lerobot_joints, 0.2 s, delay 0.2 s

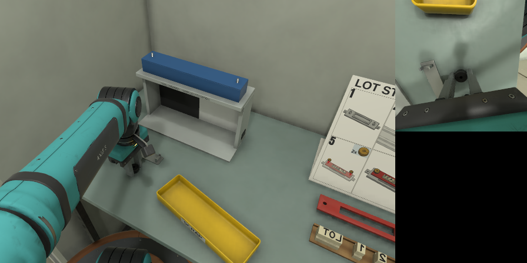R joints -16 -36 142 0 74 -65, 281 63 18, 0 0 -100, -99 14 0, 27. Camera -112 -262 627, 68 24 -69, 34 -94 2
{"j1.pos": -16.2, "j2.pos": -35.7, "j3.pos": 141.8, "j4.pos": -0.2, "j5.pos": 74.0, "j6.pos": -65.5, "grip.pos": 24}

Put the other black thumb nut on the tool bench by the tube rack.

{"j1.pos": -16.1, "j2.pos": -35.7, "j3.pos": 141.8, "j4.pos": -0.2, "j5.pos": 73.9, "j6.pos": -65.5, "grip.pos": 37}
